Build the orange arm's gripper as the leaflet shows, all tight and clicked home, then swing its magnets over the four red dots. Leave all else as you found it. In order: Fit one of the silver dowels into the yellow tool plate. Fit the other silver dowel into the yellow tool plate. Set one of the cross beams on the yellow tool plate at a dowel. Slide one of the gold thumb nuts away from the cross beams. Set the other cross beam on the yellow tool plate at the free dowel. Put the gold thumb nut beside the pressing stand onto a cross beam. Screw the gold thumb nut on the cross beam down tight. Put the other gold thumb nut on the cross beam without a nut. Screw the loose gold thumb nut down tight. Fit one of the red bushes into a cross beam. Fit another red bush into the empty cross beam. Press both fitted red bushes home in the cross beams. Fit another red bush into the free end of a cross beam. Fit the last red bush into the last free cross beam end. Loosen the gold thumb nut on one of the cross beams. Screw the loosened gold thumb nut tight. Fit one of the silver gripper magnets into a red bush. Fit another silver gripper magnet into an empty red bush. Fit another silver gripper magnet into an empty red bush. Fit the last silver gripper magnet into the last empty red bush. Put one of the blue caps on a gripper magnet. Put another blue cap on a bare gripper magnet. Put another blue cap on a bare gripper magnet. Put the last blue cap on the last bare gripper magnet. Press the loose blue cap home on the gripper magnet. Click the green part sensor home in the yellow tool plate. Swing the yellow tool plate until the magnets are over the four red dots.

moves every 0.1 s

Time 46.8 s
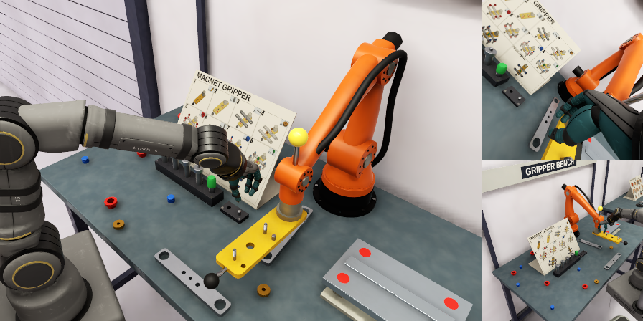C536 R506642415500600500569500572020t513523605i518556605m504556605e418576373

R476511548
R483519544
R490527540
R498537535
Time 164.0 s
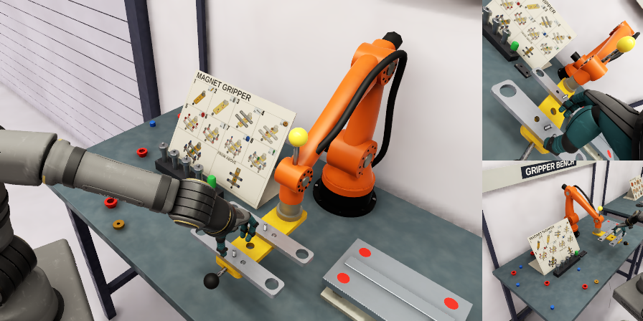C536 R502646383500600500569500572048t512509604i518569606m503569605e412577360

R505500494
R510499488
R518498480
R524497474
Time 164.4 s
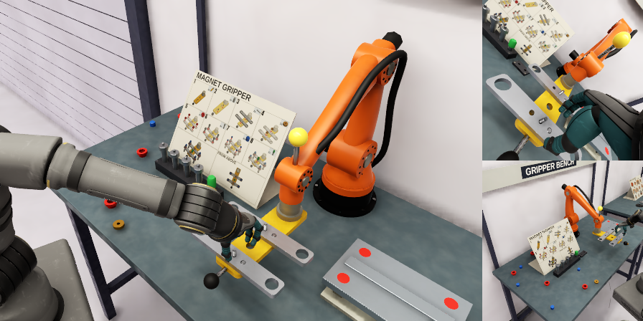C536 R505646379500600500569500572048t512509604i518569606m503569605e414577359

R528497469
R530498466
R531500465e529514482
R532503464500499500500
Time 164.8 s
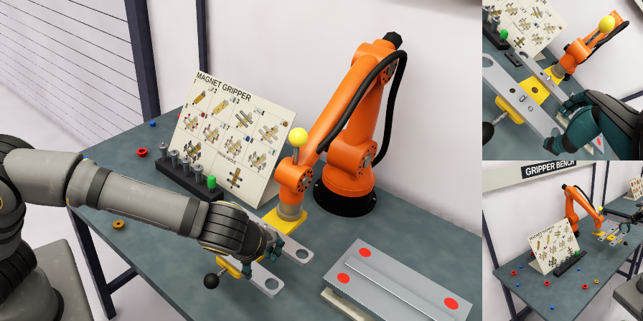C536 R515645368499600500569501572048t512509604i518569606m503569605e423581355

R531506462500497500500
R530508461500495499500
R529511461500494499500
R528515464500494499500
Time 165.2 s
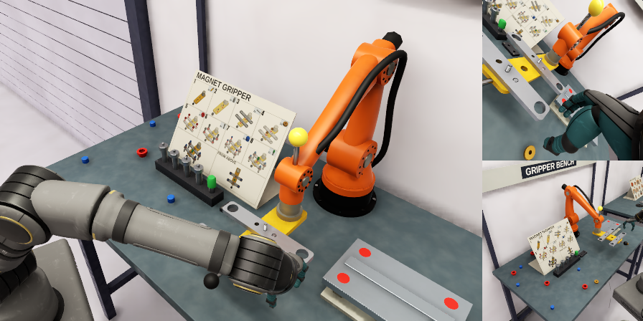C536 R525648355500600500565500576048t512509604i518569606m503569605e434589348

R525521470500494500500
R520528478
R514536487500497500500
R508543494
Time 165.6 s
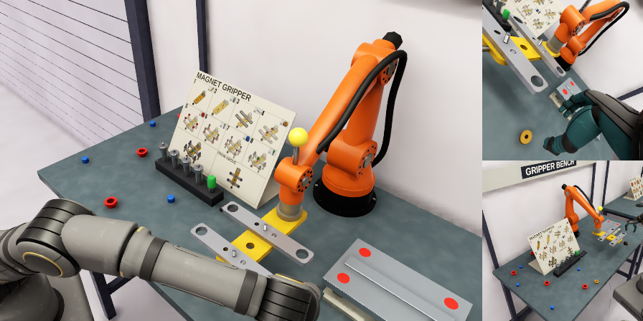C536 R532658347499600500561501579048t512509604i518569606m503569605e443599343

R503548499
R499549502
R498549503
R498547502
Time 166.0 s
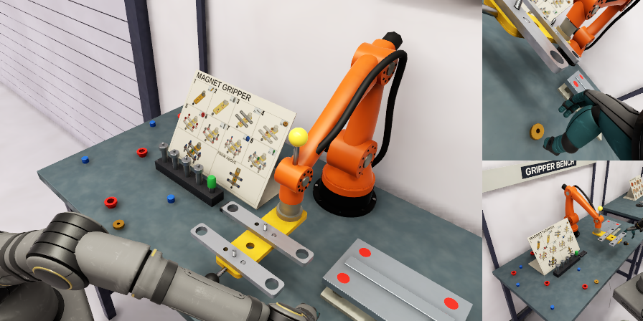C536 R532674348499600500561500579048t512509604i518569606m503569605e446604341

R499541502
R499535501
R500526501
R501518501
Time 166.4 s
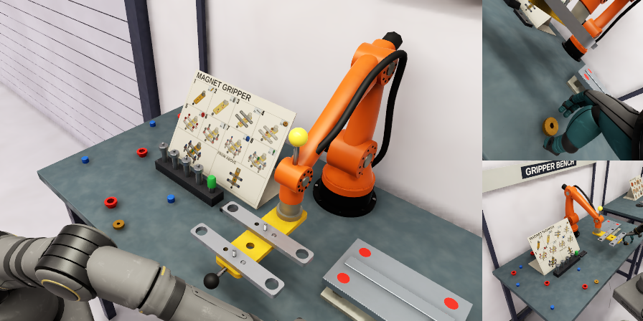C536 R531685348500600500561500579048t512509604i518569606m503569605e448608340

R501510501
hold
R500501501
hold
hold
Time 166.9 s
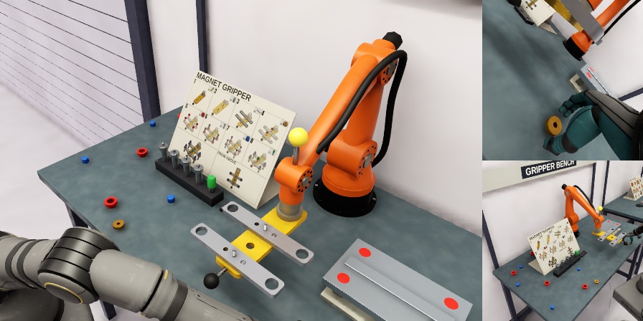C536 R532687348500600500561500579048t512509604i518569606m503569605e449609339

hold
R500501501
R500502501
R500504501
R499505500
R499506500
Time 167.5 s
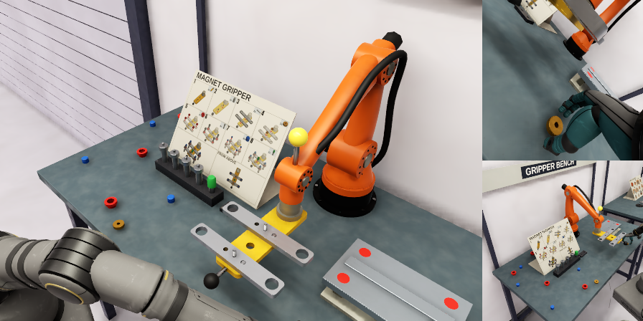C536 R532689349500600500561500579048t512509604i518569606m503569605e449609339

R499506500
hold
R500503500
hold
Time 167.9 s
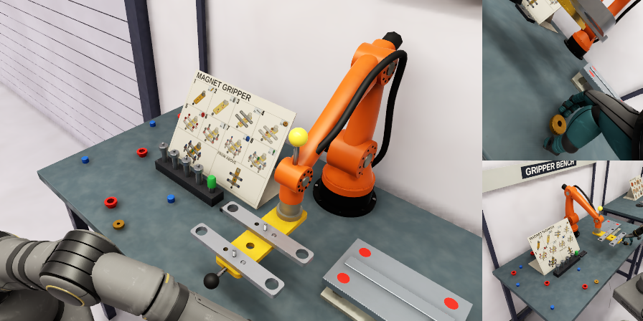C536 R531690348500600500561500579048t512509604i518569606m503569605e449610339

hold
hold
Rt500503500i500498500m500497500
Rt500505500i500496500m500495500
Rt500505500i500495500m500495500
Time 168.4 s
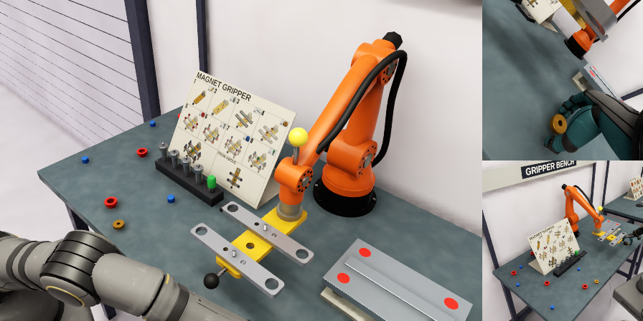C536 R531691348500600500561500579043t513511604i518567606m503566605e450610339

Rt500505500i500495500m500495500
Rt500504500i500495500m500495500
Rt500504500i500494500m500495500
Rt500504500i500494500m500495500
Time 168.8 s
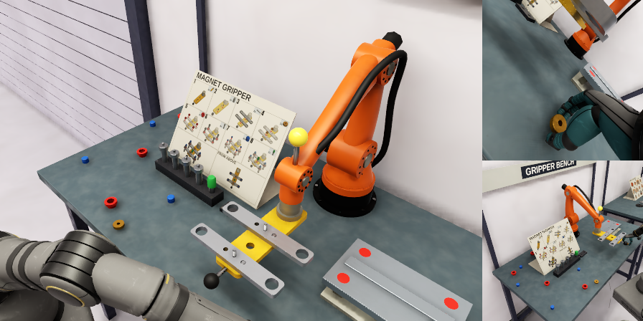C536 R531690348500600500561500579032t513516604i518561606m503560605e450610339

Rt500504500i500494500m500495500
Rt500504500i500494500m500495500
Rt500504500i500494500m500495500
Rt500499500i500499500m500494500
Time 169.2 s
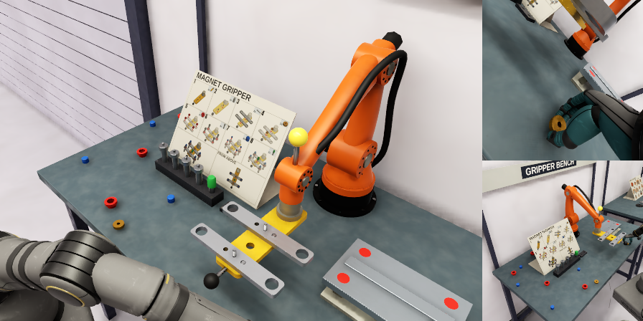C536 R531690348500600500561500579025t513518605i518556606m503556606e450610339

Rt500503499i500497499m500499499
Rt501509498i500494498m500499499
Rt501514497i500492497m500499498
Rt501511498i499494498
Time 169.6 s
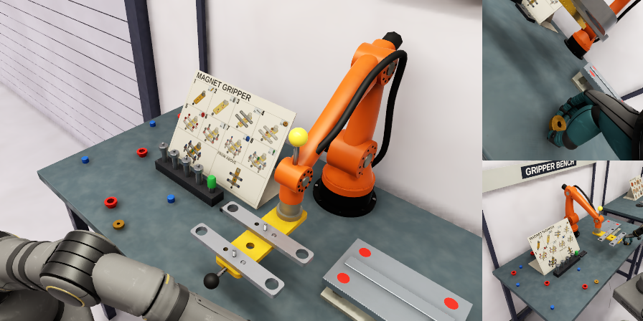C536 R531691348500600500561500579023t513519604i518555605m503555605e450610339

Ri499493498m500497499
hold
Rt501510498
hold
Rt501511498i500492498
hold
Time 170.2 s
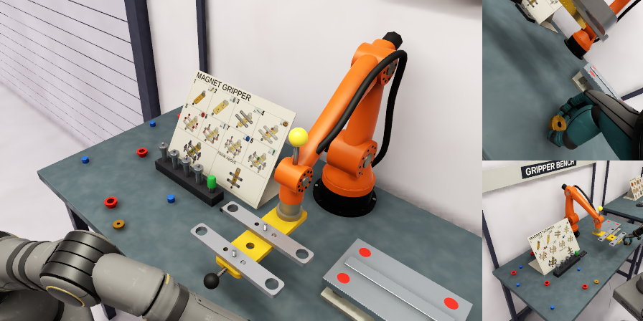C536 R531691348500600500561500579023t513519604i518555605m503555605e450610339

hold
Rm501497499
Rt501512498i499491498
Rt501512497
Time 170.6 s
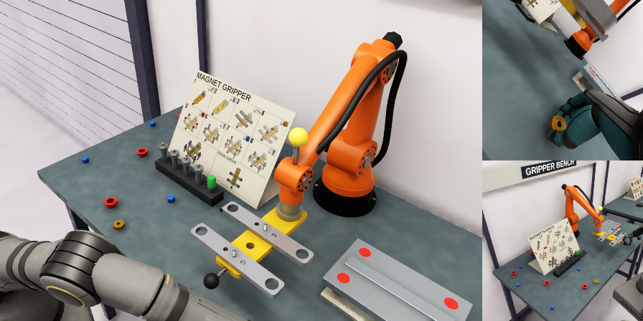C536 R531691348500600500561500579023t513520604i518555605m504555605e450610339

Rm500496499
Ri499491497
Rt501513497
Ri500490497
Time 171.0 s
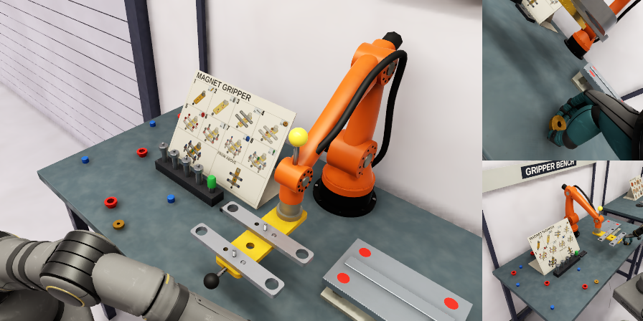C536 R531690348500600500561500579022t513520604i518555606m503555605e450610339

R500497501
R500491501t501514497
R501482501
R501474501
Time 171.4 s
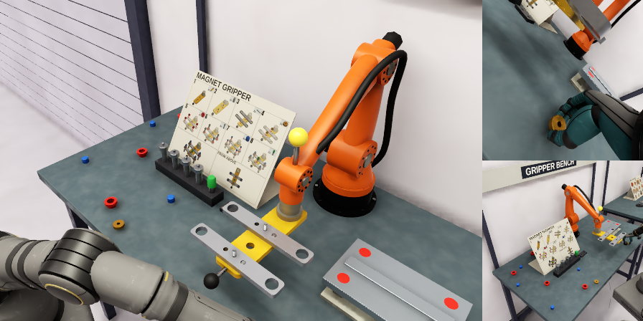C536 R531689349500600500561500579022t513520604i519555606m503555605e449609339

R502466501500498500500
R502460502500495500500
R500456501500491500500
R499455500500489500500
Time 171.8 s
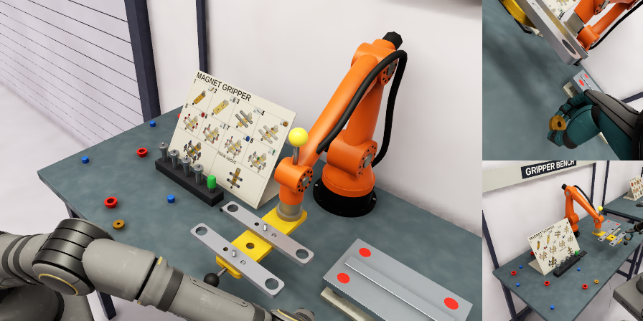C536 R532676349500600500557500582022t512520604i519555606m503555605e447606341

R497456499500487500500
R496458501500487500500
R493460505500486500500
R491461512500484500500
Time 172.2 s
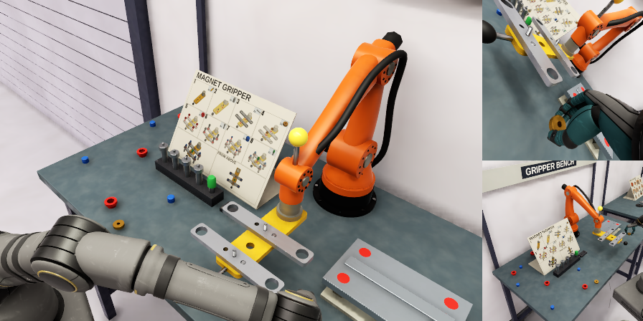C536 R531664349500600500546500589022t512520604i519555606m503555605e447605341

R489463517500482500500
R487467519500481500500
R485470521500481500500
R483472523500480500500
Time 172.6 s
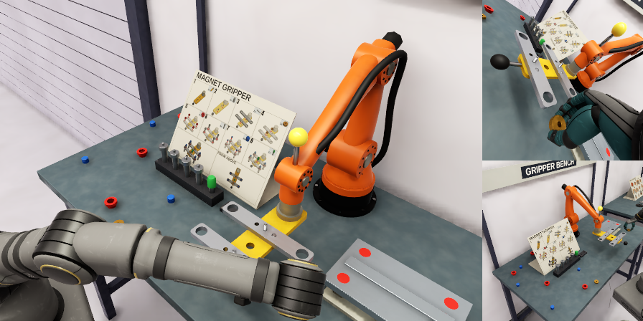C536 R527650354501600499525500597022t512520604i519555606m503555605e447604343

R481475526500480501500
R478480527500479501500
R475487530500479501500t503514497
R472492533500478500500
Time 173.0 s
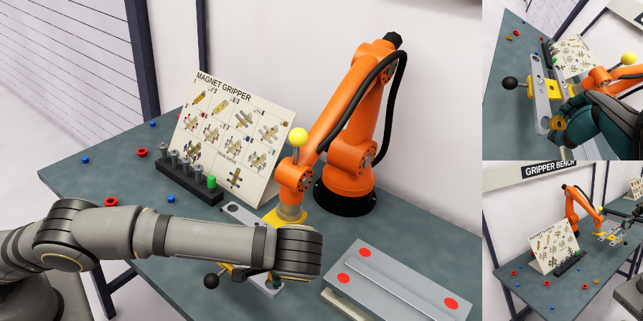C536 R520643363500600499501501600022t513520604i519555606m503555605e446601347

R470497533500479500500
R468499534500478500500
R468500533500478501500
R469499532500478501500
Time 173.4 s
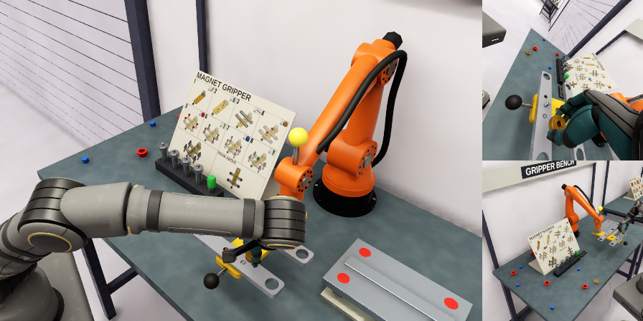C536 R511643373501600499480501598022t514520605i519555606m503555605e441594350

R473501528500481501500
R480505521500486500500
R488509514500491500500
R495511507
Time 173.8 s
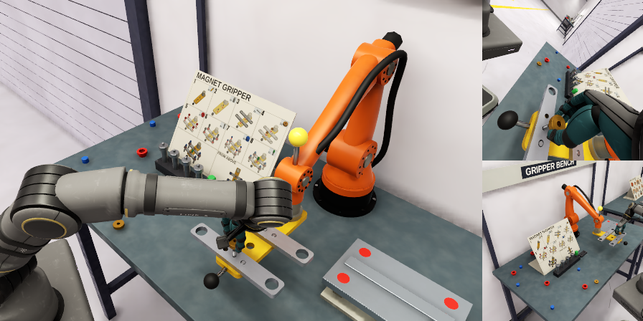C536 R502644382501600499459501591022t514520605i519555606m503555605e439591353

R499509502
hold
hold
R500500500t500514497i498490497
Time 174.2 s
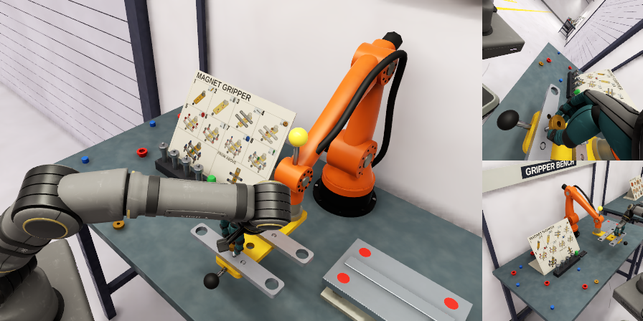C536 R502646382501600499457501590022t514520605i518555606m503555605e439592353

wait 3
R501500500
R501501500
R501502500
hold
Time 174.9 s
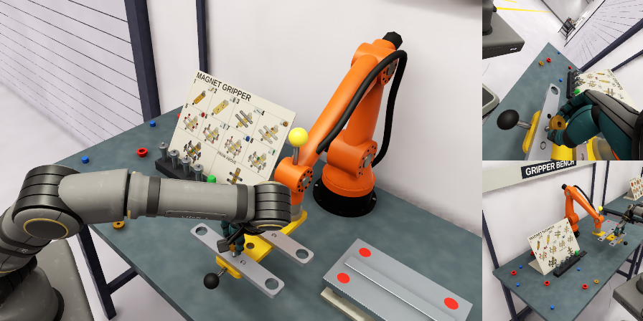C536 R502647382501600499457501591022t513520605i517555606m503555605e439592353

R500501500
R500501501
hold
hold
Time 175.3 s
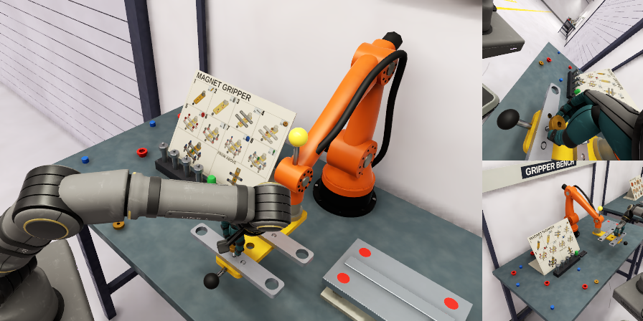C536 R502647383501600499457501591022t513520605i517555606m503555605e439592353

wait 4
R500500500
R500501500
hold
R500502500
R500502500
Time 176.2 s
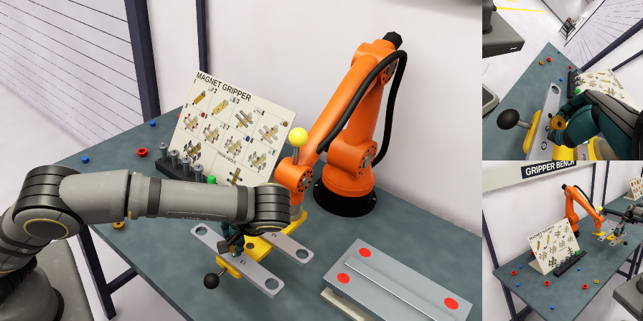C536 R502648383501600499458501591022t513520605i517555606m503555605e439592353

R500503500
hold
R500502500
hold
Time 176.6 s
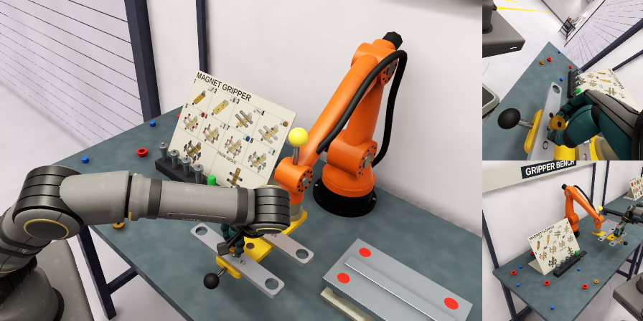C536 R502649382501600499458501591022t513520605i517555606m503555605e439592352

hold
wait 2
Rt500514496i500490497
hold
hold
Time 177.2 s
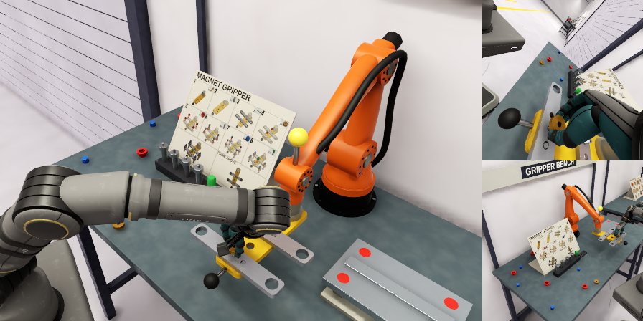C536 R502649382501600499458501591022t512520604i517555606m503555605e439592352

R500500501
R500501501
hold
R500502501
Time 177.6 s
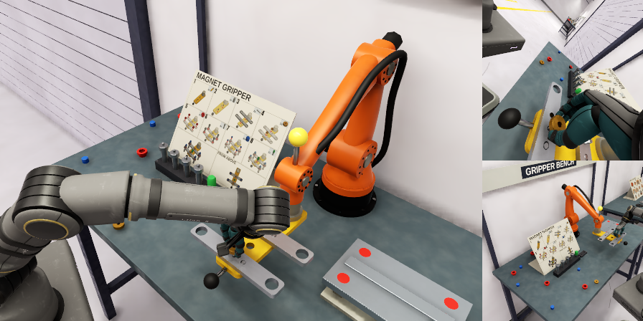C536 R501649383501600499458501591022t512520604i518555606m503555605e439592352

R500502501
R500502501
hold
R500501500
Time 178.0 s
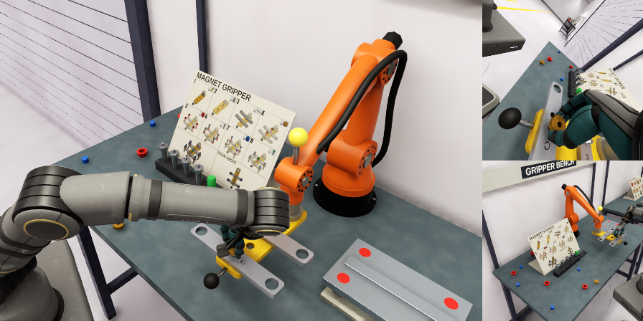C536 R501650383501600499458501591022t512520604i518555605m503555605e439592352

hold
hold
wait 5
R500501501
R500502501
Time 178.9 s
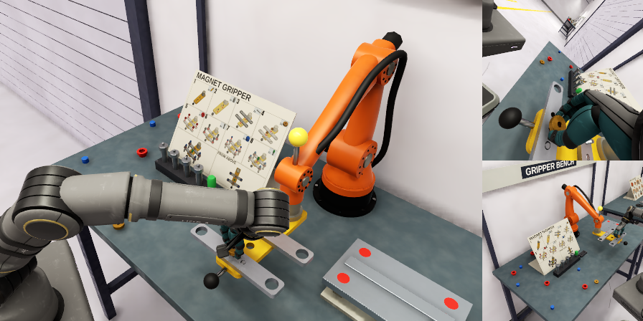C536 R501650383501600499458501591022t512520604i518555605m503555605e439592352

hold
R500502501
hold
R500501500
